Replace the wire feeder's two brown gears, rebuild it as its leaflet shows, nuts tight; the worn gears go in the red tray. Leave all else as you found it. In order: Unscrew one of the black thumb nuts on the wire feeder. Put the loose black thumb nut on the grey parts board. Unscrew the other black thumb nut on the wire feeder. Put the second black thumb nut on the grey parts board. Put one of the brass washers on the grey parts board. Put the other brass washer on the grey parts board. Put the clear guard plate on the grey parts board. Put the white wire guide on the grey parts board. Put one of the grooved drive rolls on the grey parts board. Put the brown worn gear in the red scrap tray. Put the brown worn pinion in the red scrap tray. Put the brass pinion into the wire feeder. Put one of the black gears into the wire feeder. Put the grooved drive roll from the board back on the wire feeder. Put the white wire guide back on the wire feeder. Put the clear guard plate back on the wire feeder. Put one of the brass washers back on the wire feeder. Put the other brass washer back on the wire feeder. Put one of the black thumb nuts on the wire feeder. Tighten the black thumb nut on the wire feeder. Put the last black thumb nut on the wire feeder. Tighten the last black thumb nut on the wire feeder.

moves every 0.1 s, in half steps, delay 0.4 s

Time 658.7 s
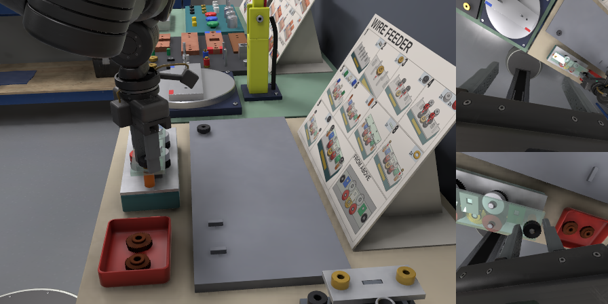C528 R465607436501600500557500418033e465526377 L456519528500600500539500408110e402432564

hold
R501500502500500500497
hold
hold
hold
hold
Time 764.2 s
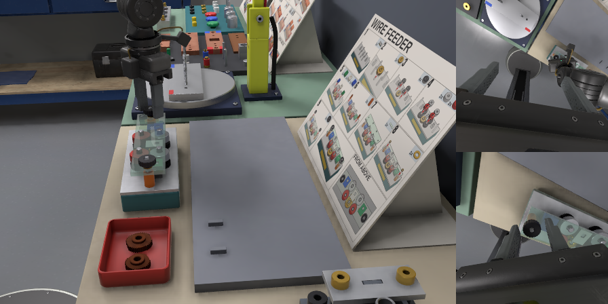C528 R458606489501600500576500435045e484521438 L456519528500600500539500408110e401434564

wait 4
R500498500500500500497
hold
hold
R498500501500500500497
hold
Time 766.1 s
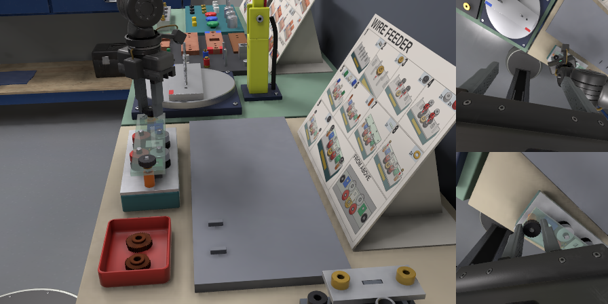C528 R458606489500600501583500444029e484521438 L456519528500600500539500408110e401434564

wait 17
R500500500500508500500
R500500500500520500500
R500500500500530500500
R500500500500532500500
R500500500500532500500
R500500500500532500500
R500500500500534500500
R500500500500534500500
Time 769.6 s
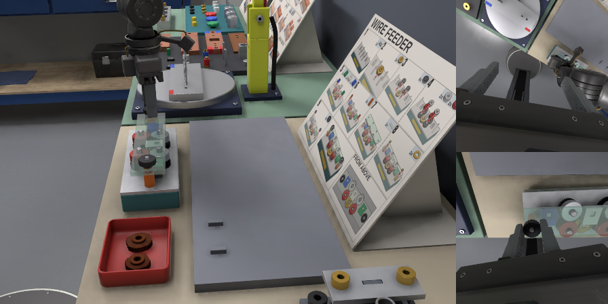C528 R458606489501600500525500403029e484523438 L456519528500600500539500408110e401434564

R500500500500526500500
R500500500500514500500
hold
hold
R500500500500504500500
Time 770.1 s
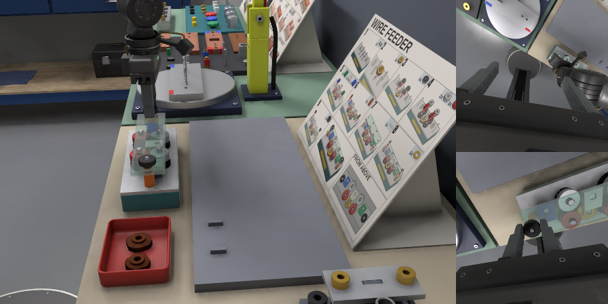C528 R458606489501600500497500400029e484524438 L456519528500600500539500408110e401434564

R500500500500530500500
R499500498500560500500
R499500498500576500500
R499500498500580500500
R500500500500578500500
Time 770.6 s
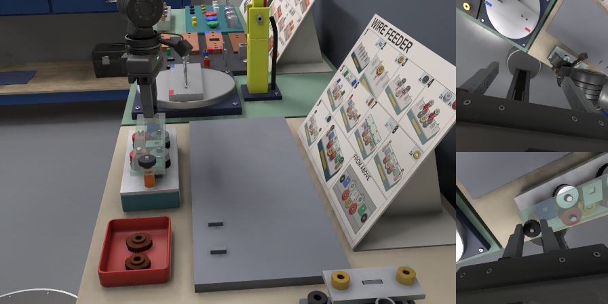C528 R458606489501600500490500400029e484524438 L456519528500600500539500408110e401434564

R500500500500578500500
R500500500502578499500
R500500500502578499500
R498500501500580500500
R498500501501580502500
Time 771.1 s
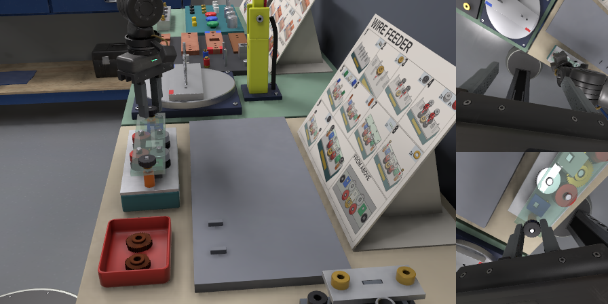C528 R458606489501600500431500428029e484525438 L456519528500600500539500408110e401434564

R498500501501578502500
R498500501500578500500
R500500500500578500500
R500500500500578500500
R500500500500574500500
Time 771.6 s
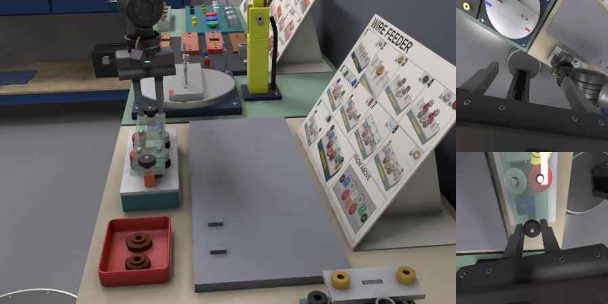C528 R458606489500600500401500489029e484525437 L456519528500600500539500408110e401434564

R500500500500548500500
hold
hold
hold
R500500500500500500516
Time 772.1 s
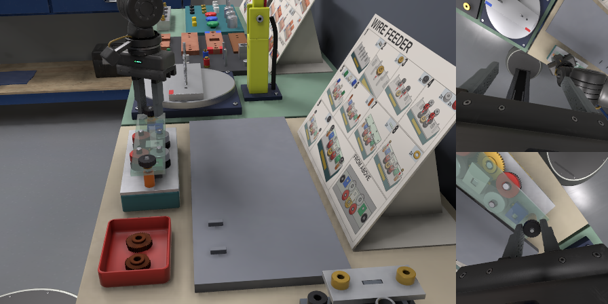C528 R458606489500600500415500553029e484525438 L456519528500600500539500408110e401434564

hold
hold
hold
hold
hold
hold
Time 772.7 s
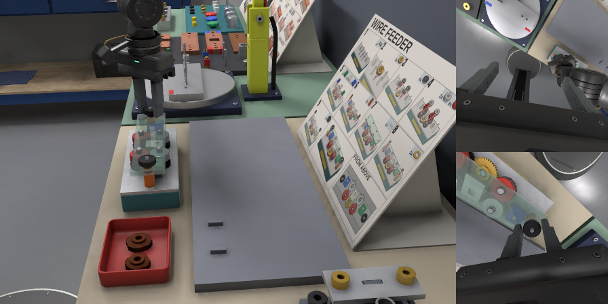C528 R458606489500600500417500556045e484525438 L456519528500600500539500408110e401434564

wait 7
R500500500500486500500
R500500500500462500500
R500500500500442500500
R500500500500436500500
R500498500500434500500
R500498500500434500500
R498500501499436498500
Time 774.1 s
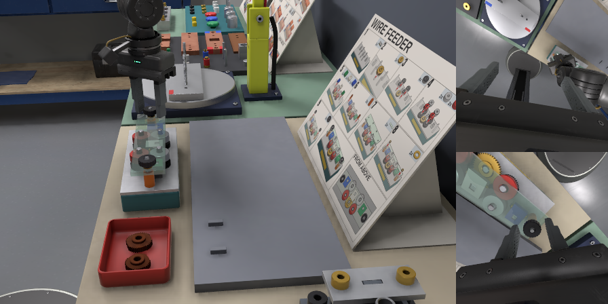C528 R458606489500600500409500541045e484525438 L456519528500600500539500408110e401434564

R498500501499436498500
R500500500500434500500
R501500502500434500500
R500500500500436500500
R500498500500434500500
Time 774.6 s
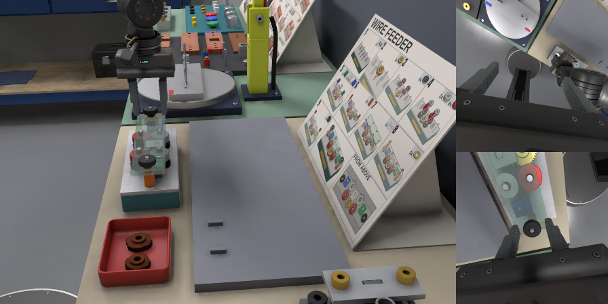C528 R458606489501600500401501484045e484524438 L456519528500600500539500408110e401434564

R500498500500436500500
R501500502500436500500
R500500500500434500500
R500500500499434498500
R500500500499436498500
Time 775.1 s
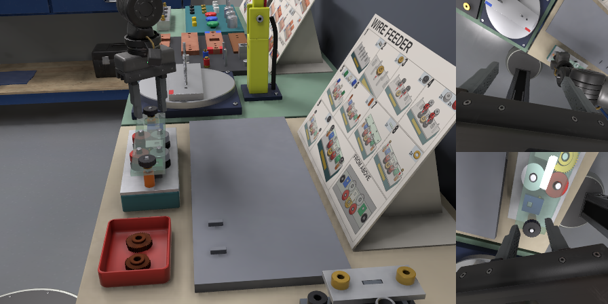C528 R458606489501600500427501432045e484524438 L456519528500600500539500408110e401434564

R498500501500436500500
R498500501500434500500
R500500500500434500500
R500500500500436500500
R500500500500436500500
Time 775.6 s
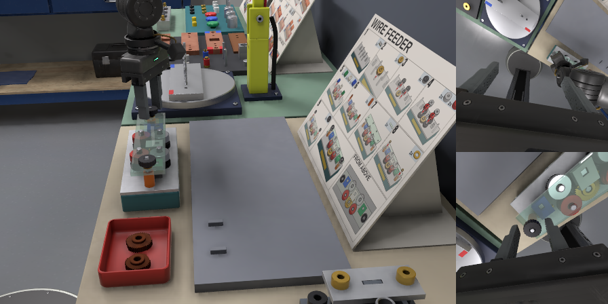C528 R458606489501600500476501403045e484523438 L456519528500600500539500408110e401434564

R499500498500436500500
R500500500500434500500
R500500500500434500500
R500500500500434500500
R500498500500434500500
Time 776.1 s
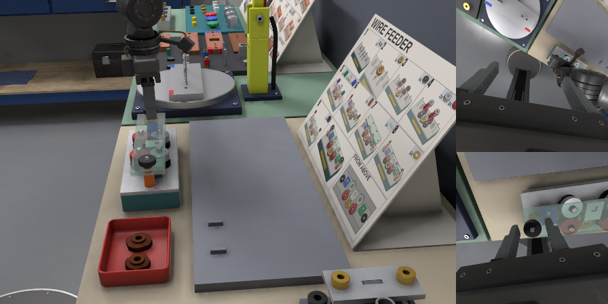C528 R458606489501600501533500406045e484523438 L456519528500600500539500408110e401434564

R500498500500450500500
R500500500500474500500
hold
hold
hold
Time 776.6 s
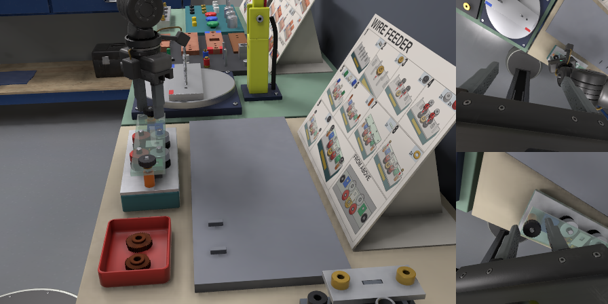C528 R458606489500600501579500439045e484522437 L456519528500600500539500408110e401434564

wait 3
R498500501500500500497
hold
hold
R500498500499500498497
hold
R500500500500500500497
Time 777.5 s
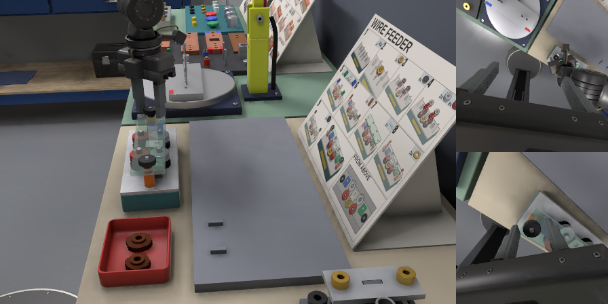C528 R458606489500600501583500444045e484522438 L456519528500600500539500408110e401434564

hold
R500500500500500500497
hold
R500500500500500500497
hold
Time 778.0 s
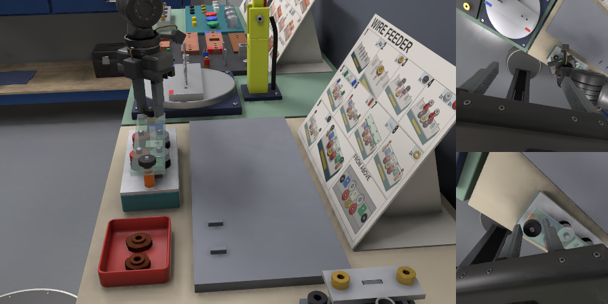C528 R458606489501600501583500444036e484522438 L456519528500600500539500408110e401434564

R500500500500500500497
hold
R500498500500500500497
hold
hold
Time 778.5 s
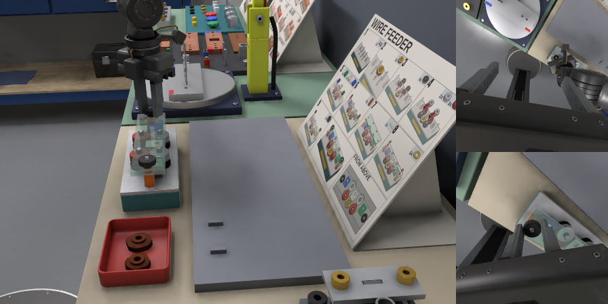C528 R458606489501600501583500444029e484522438 L456519528500600500539500408110e401434564

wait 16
R500498500500518500500
R500498500500550500500
R500498500500574500500
R500498500500582500500
R500498500500584500500
R500498500502584499500
R500498500502584499500
R499500498500586500500
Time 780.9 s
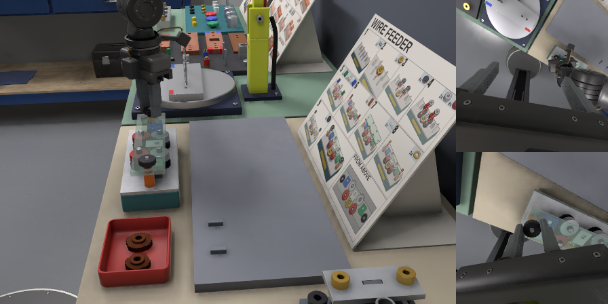C528 R458606489501600500557500418029e484523438 L456519528500600500539500408110e401434564

R499500498501586502500
R499500498501584502500
R500500500500584500500
R500500500500584500500
R500500500500584500500
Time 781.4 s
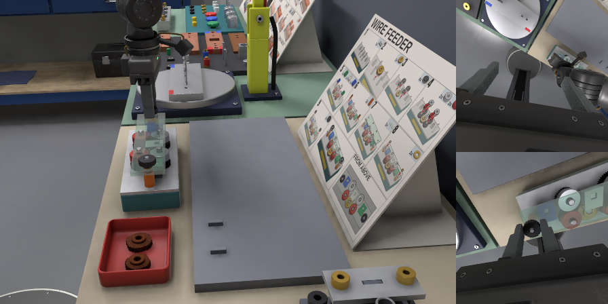C528 R458606489501600500486500401029e484525437 L456519528500600500539500408110e401434564

R498500501500584500500
R497500499500584500500
R498500501500584500500
R498500501500584500500
R498500501500584500500
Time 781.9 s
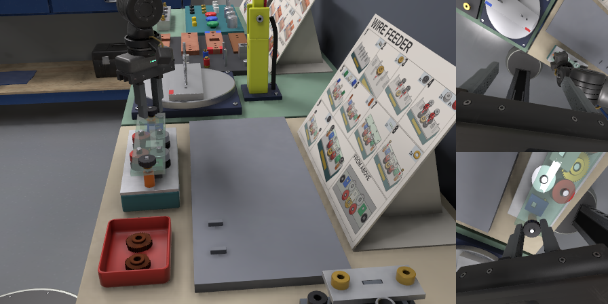C528 R458606489501600500422501437029e484525438 L456519528500600500539500408110e401434564

R498500501503584501500
R498500501503584501500
R500500500500586500500
R500498500500568500500
R500498500500534500500
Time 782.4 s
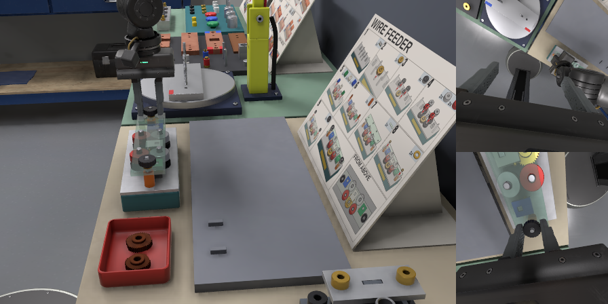C528 R458607489501600499400501506029e484525438 L456519528500600500539500408110e401434564

hold
hold
R500500500500500500516
hold
hold
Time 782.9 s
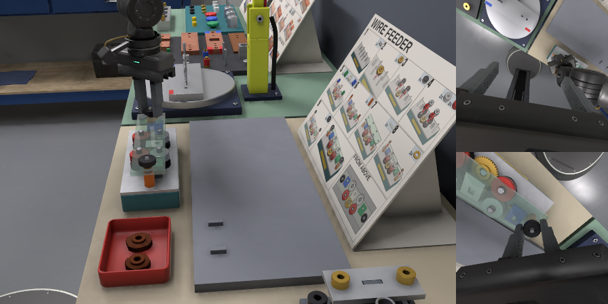C528 R458607489500600500417500556029e484525438 L456519528500600500539500408110e401434564

hold
hold
hold
hold
hold
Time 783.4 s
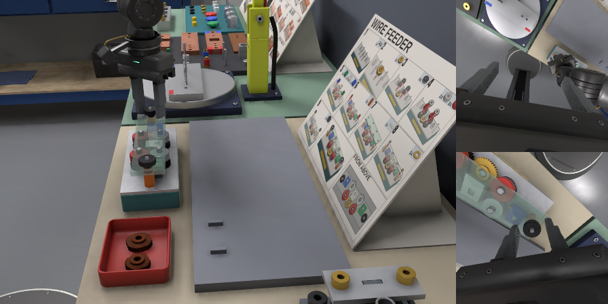C528 R458607489500600500417500556045e484525438 L456519528500600500539500408110e401434564

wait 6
R500500500500486500500
R500500500500462500500
R500500500500442500500
R500498500500434500500
R498498501500434500500
R498500501500436500500
R500500500499436498500
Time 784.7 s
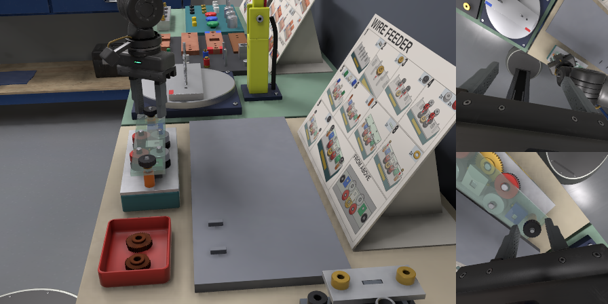C528 R458607489500600500406500535045e484525438 L456519528500600500539500408110e401434564

R502500499499434498500
R500500500500436500500
R500500500500436500500
R500498500500436500500
R500498500500434500500
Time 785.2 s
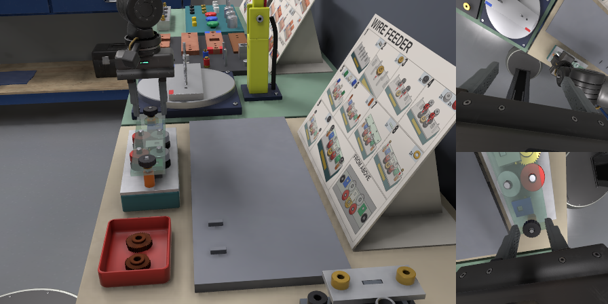C528 R458607489501600500403501478045e484525438 L456519528500600500539500408110e401434564

R500500500500434500500
R500500500500434500500
R500500500500436500500
R500500500500436500500
R498500501499434498500
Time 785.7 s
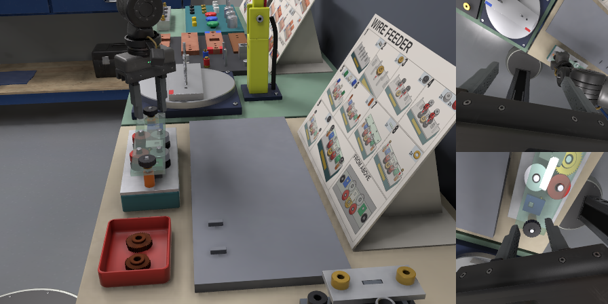C528 R458607489501600500431501428045e484524438 L456519528500600500539500408110e401434564

R499500503499434498500
R498500501500436500500
R500500500500436500500
R499500498500436500500
R500500500500434500500
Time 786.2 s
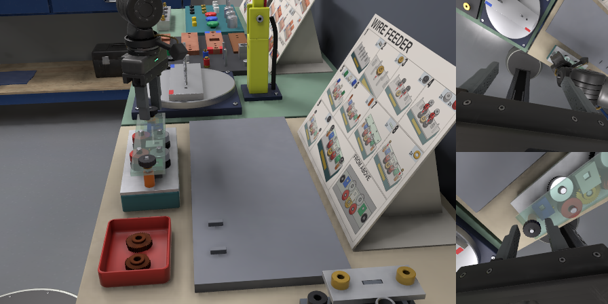C528 R458607489501600500482501402045e484523438 L456519528500600500539500408110e401434564

R500500500500434500500
R500498500500434500500
R500498500500436500500
R500500500500436500500
R500500500500436500500
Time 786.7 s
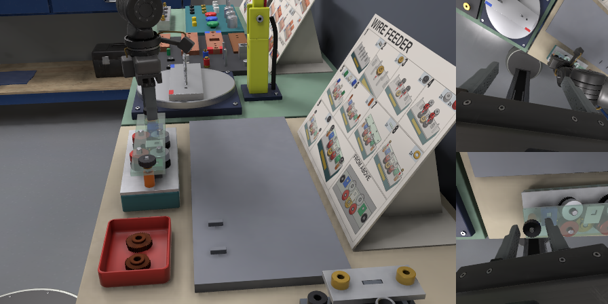C528 R458607489501600501539501408045e484523438 L456519528500600500539500408110e401434564

R500500500500448500500
hold
R501500502500492500500
hold
hold
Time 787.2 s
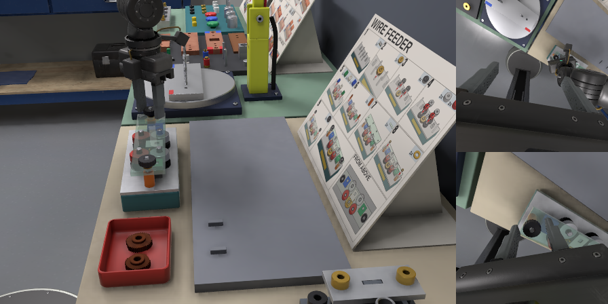C528 R458607489500600501581500441045e484522437 L456519528500600500539500408110e401434564

R499500498
hold
hold
hold
R498500501500500500497
hold
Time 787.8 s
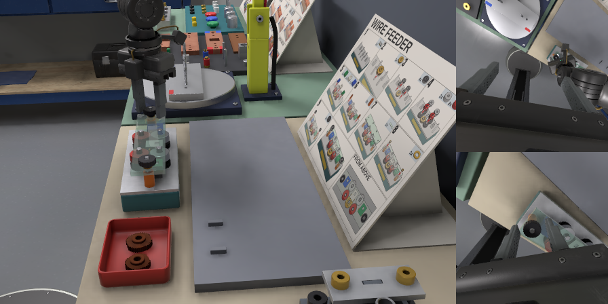C528 R458607489500600501583500444045e484522437 L456519528500600500539500408110e401434564

hold
R500498500500500500497
hold
R500500500500500500497
hold
R500500500500500500497
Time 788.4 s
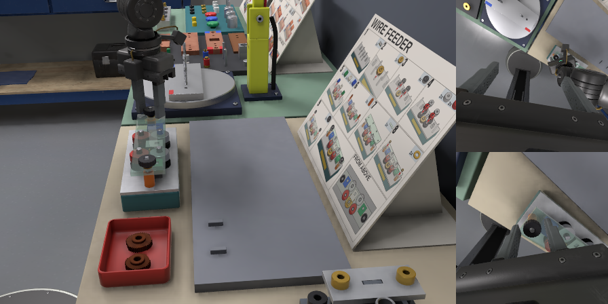C528 R458607489500600501583500444039e484522437 L456519528500600500539500408110e401434564

hold
R500500500500500500497
R500500500
R500500500500500500497
hold
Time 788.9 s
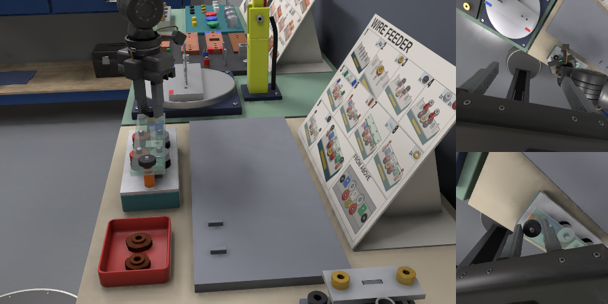C528 R458607489500600501583500444033e484522437 L456519528500600500539500408110e401434564

R500500500500500500497
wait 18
R500500500500518500500
R500500500500550500500
R500500500500574500500
R500500500500584500500
R500500500500586500500
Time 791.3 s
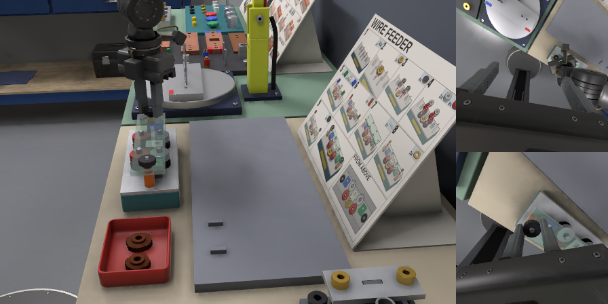C528 R458607489500600501581501441029e484522437 L456519528500600500539500408110e401434564

R500500500500584500500
R500500500500584500500
R500500500500584500500
R500500500500586500500
R500500500500586500500
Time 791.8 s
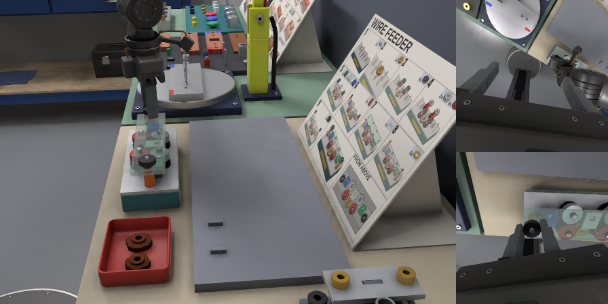C528 R458607489501600501523501403029e484524437 L456519528500600500539500408110e401434564

R498500501500584500500
R498500501500584500507
R498500501502584499500
R500500500502584499507
R500500500502586499500
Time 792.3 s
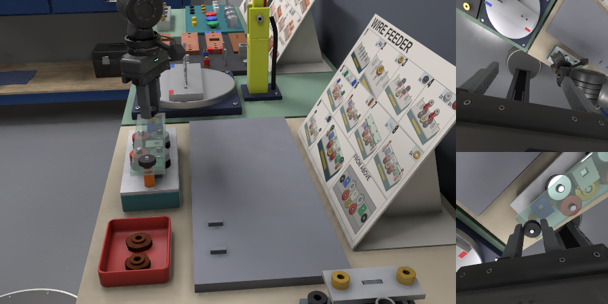C528 R458607489501600500451500413030e484525438 L456519528500600500539500408110e401434564

R499500498501586502500
R500500500501584502500
R500500500500584500500
R500500500499586498500
R500500500500584500500
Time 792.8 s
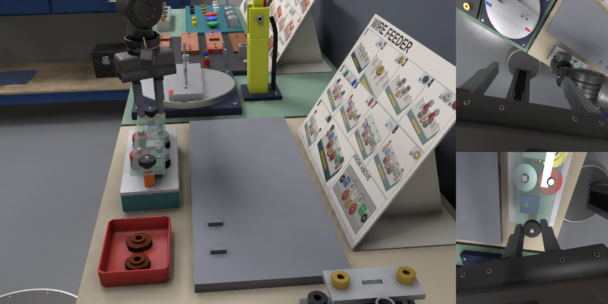C528 R458607489501600500405501470030e484525438 L456519528500600500539500408110e401434564

R500500500502584499500
R500500500502568499500
R500500500500536500500
hold
hold
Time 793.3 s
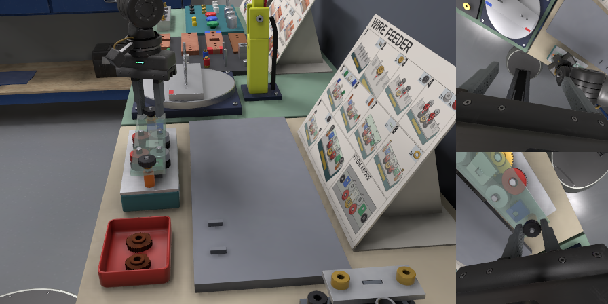C528 R458607489500600500409500542030e484526437 L456519528500600500539500408110e401434564

R500500500500500500516
hold
hold
hold
hold
hold
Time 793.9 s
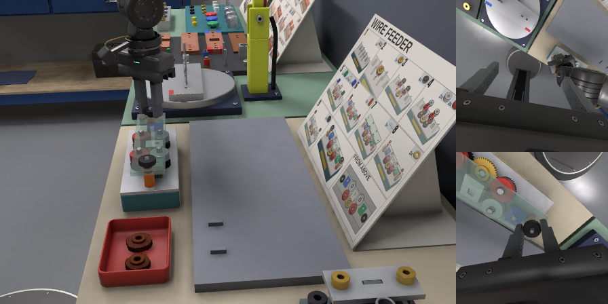C528 R458607489500600500417500556034e484526437 L456519528500600500539500408110e401434564

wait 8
R500500500500486500500
R500500500500462500500
R500500500500442500500
R500500500500434500500
R500500500500434500500
R500498500500434500500
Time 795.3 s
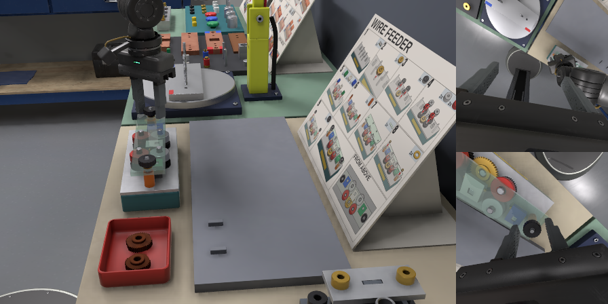C528 R458607489500600500414500551045e484526437 L456519528500600500539500408110e401434564

R500498500499434498500
R498500501499436498500
R498500501500436500500
R500500500500436500500
R502500499500436500500
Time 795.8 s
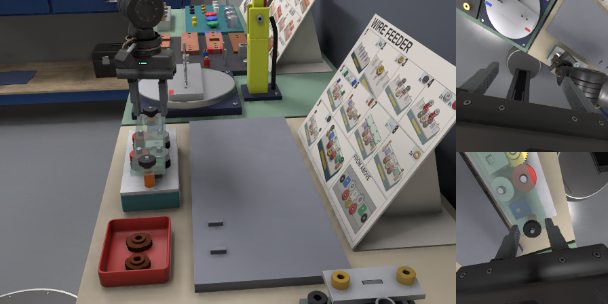C528 R458607489500600500400500496045e484525438 L456519528500600500539500408110e401434564

R500500500500434500500
R500498500500434500500
R500498500500434500500
R500500500499436498500
R500500500499436498500
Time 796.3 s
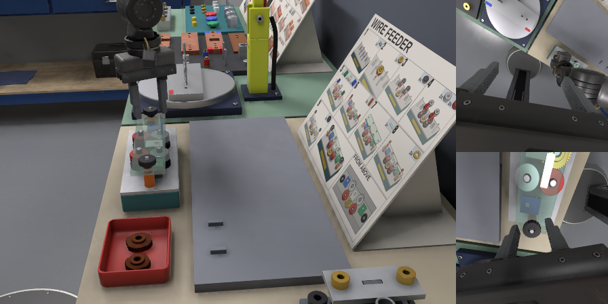C528 R458607489501600500419500442045e484524438 L456519528500600500539500408110e401434564

R501500502500436500500
R500500500500436500500
R500500500500434500500
R498500501500434500500
R498500501500434500500
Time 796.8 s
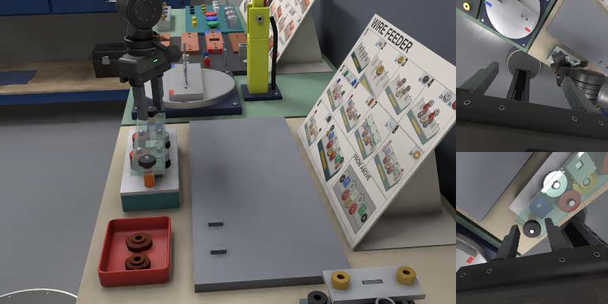C528 R458607489502600500464501407045e484524438 L456519528500600500539500408110e401434564

R498500501500436500500
R500500500500436500500
R500500500500436500500
R500500500500434500500
R500500500500434500500
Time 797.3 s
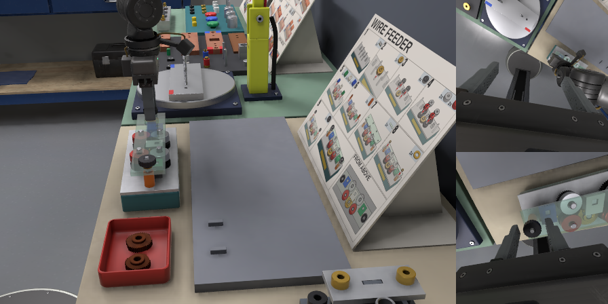C528 R458607489501600501522500402045e484523438 L456519528500600500539500408110e401434564

R500500500499434498500
R500498500499448498500
R500498500500474500500
hold
R500500500500500500500
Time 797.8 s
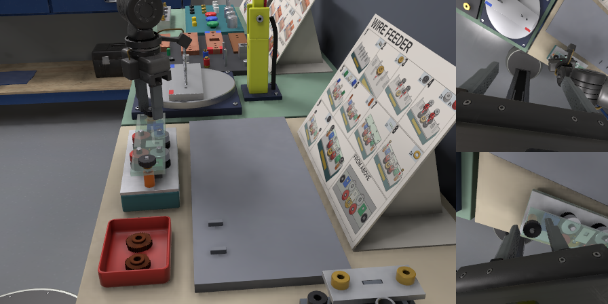C528 R458607489501600501572500430045e484523438 L456519528500600500539500408110e401434564

hold
hold
hold
hold
R499500498500500500497
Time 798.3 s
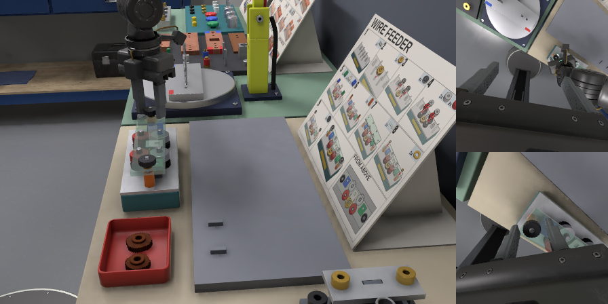C528 R458607489501600501583500444045e484522438 L456519528500600500539500408110e401434564

hold
hold
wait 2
R498500501500500500497
hold
R500500500500500500497
